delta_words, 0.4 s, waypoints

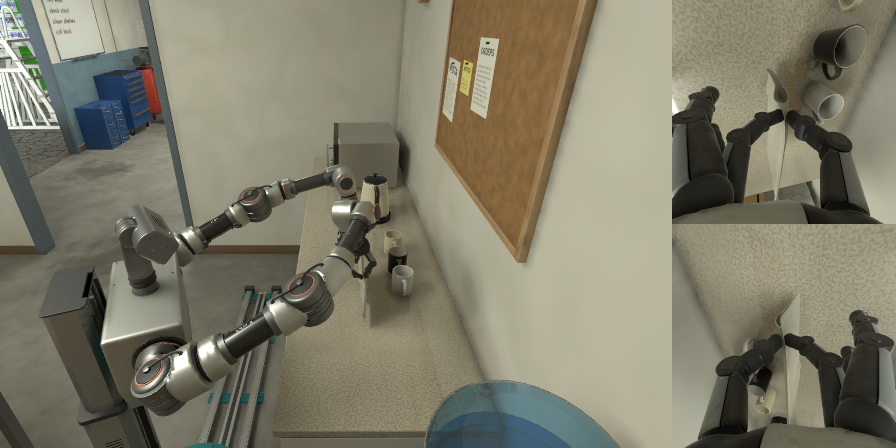R 85 759 1048, 24 97 0, -97 24 -1, 0, tips 0 -10 144, 23 79 145, 0 7 146, -23 78 145. L 86 757 1302, 25 97 1, 97 -25 0, 0, tips 0 11 144, 23 -78 145, 0 -6 146, -23 -87 142. Base. Camera 1877, 0 48 88, 100 0 0

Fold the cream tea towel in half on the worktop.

R left 22 down 27 tipaway 0t500524486i500500500m500463473r500500500 L left 23 down 28 away 1 tipaway 0t500474485i500500500m500538472r500498498 B500500500
